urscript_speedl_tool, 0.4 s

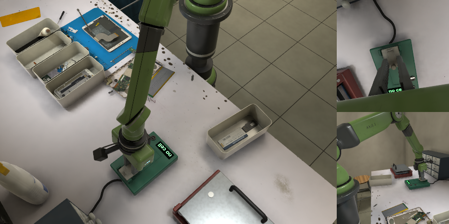R -112 739 277, -13 98 -12, -66 0 75, 21. Camera 1533, -2 85 52, 100 2 0

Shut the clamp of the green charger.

speedl(in_tool([0.001, 0.000, -0.086, 0.00, -0.04, 0.00]), a=5)
rq_move(166)
